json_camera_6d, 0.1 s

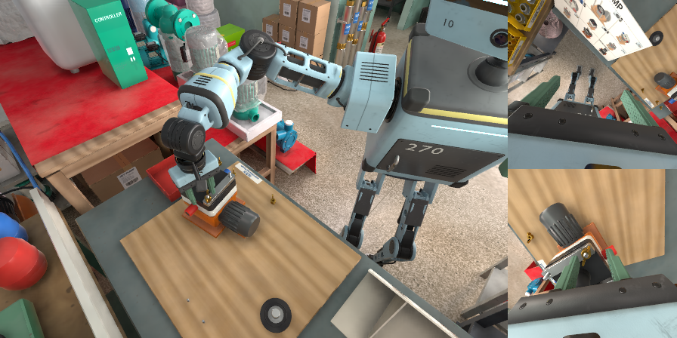R -140 69 719, 5 67 74, -80 47 -37, 48. L 425 9 368, 3 67 74, -96 -19 21, 110. Base. Camera 772, -3 -67 -74
{"right": {"position": [-0.140, 0.069, 0.719], "rotation": [0.595, 0.576, -0.561, -0.802, 0.467, -0.373], "gripper": 0.048}, "left": {"position": [0.425, 0.009, 0.368], "rotation": [-0.283, 0.718, -0.636, -0.958, -0.190, 0.213], "gripper": 0.110}, "base": [0.000, 0.000, 0.000]}

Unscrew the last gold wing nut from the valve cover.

{"right": {"position": [-0.166, 0.065, 0.725], "rotation": [0.574, 0.587, -0.570, -0.817, 0.451, -0.358], "gripper": 0.048}, "left": {"position": [0.424, 0.008, 0.369], "rotation": [-0.284, 0.717, -0.637, -0.958, -0.189, 0.214], "gripper": 0.110}, "base": [0.000, 0.000, 0.000]}
